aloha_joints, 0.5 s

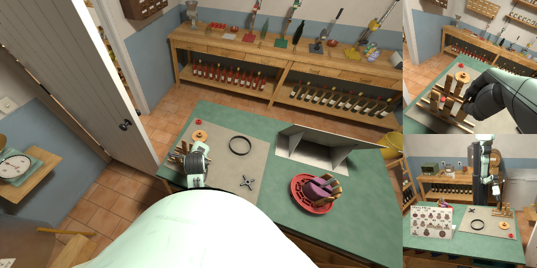R joints -7 -10 135 -7 -85 34, 489 56 175, 10 24 -96, 92 -40 0, 3, tips 19 45 148, 31 66 150, 7 68 149, -13 50 70. Torso joints 794. Base. Camera 104 2 895, 59 2 -80, 3 -100 0
[-0.120, -0.183, 2.353, -0.121, -1.488, 0.586, 0.03, 0.019, 0.045, 0.148, 0.031, 0.066, 0.150, 0.007, 0.068, 0.149, -0.013, 0.050, 0.070, 0.794, 0.000, 0.000, 0.000]

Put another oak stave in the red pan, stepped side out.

[-0.014, -0.185, 2.385, -0.058, -1.511, 0.510, 0.00, 0.023, 0.069, 0.139, 0.028, 0.054, 0.145, 0.007, 0.057, 0.145, -0.013, 0.051, 0.068, 0.794, 0.000, 0.000, 0.000]
